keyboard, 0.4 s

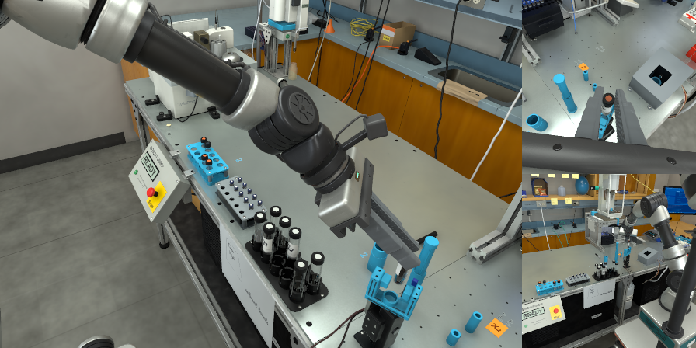R 227 420 378, 71 68 -19, -28 2 -96, 18. Camera 667, 1 60 80, 100 -2 0

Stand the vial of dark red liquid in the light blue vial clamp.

> a1 f24 x8
